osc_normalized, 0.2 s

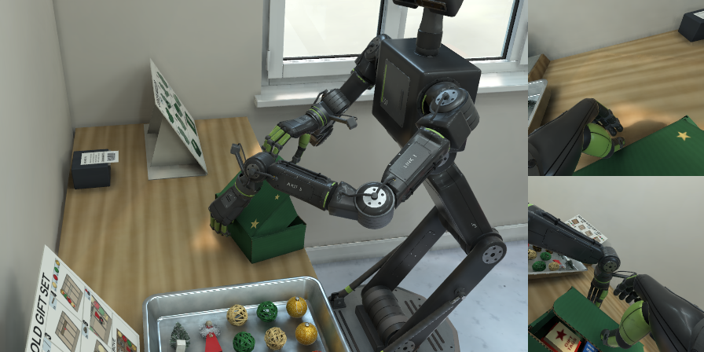R 431 70 1022, 46 20 -87, 80 34 50, 64, tips 15 7 124, 21 86 125, 4 86 126, -13 86 121, -27 89 109. L 593 111 871, -15 -38 -91, -94 -22 24, 7, tips 15 -36 125, 21 -57 126, 4 -58 126, -12 -58 122, -28 -60 109. Base. Camera 802 1416 1791, -20 -84 -51, -98 22 2

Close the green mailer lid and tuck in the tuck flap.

[0.004, -0.008, -0.037, 0.000, 0.000, 0.000, -0.34, 0.000, 0.000, 0.000, 0.000, 0.000, 0.000, 0.000, 0.000, 0.000, 0.000, 0.000, 0.000, 0.000, 0.000, 0.000, -0.007, 0.000, 0.003, 0.000, 0.000, 0.000, 0.85, 0.000, 0.000, 0.000, 0.000, 0.000, 0.000, 0.000, 0.000, 0.000, 0.000, 0.000, 0.000, 0.000, 0.000, 0.000, 0.000, 0.000, 0.000]
